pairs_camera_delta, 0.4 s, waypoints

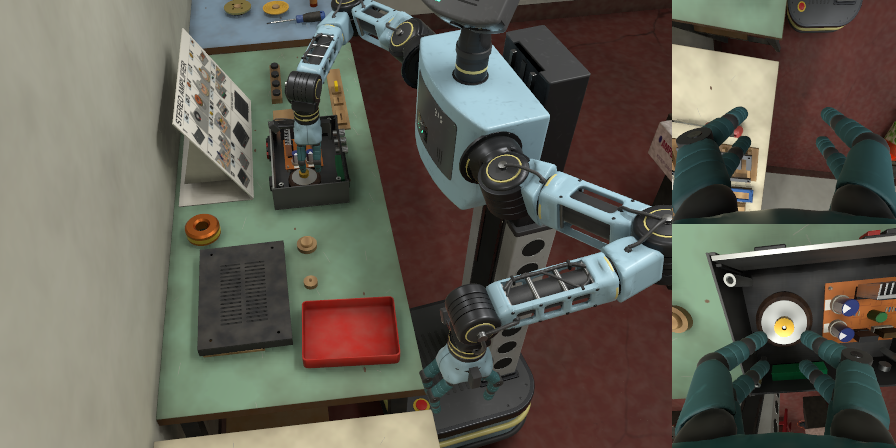R -63 -157 1672, 4 69 73, -3 -73 69, 34, tips 18 -25 131, 19 25 131, -19 25 131, -19 -25 131. L 207 282 1136, 4 69 73, 97 -21 14, 76, tips 19 46 131, 19 -46 131, -19 -46 131, -19 46 132. Base. Camera 2030, -4 -68 -73

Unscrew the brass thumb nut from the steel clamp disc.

R: position x=+1 y=+26 z=+24 rotation rx=+0.3 ry=+2.8 rz=+2.6 grip=-1 index index_x=+0 index_y=+0 index_z=+0 middle middle_x=+0 middle_y=+0 middle_z=+0 ring ring_x=+0 ring_y=+0 ring_z=+0 | L: position x=+0 y=+0 z=+0 grip=-1 thumb thumb_x=+0 thumb_y=-1 thumb_z=-1 index index_x=+0 index_y=+0 index_z=+0 middle middle_x=+0 middle_y=+0 middle_z=+0 ring ring_x=+0 ring_y=+0 ring_z=+0 | base forward=+0 left=+0 turn_left=+0.0
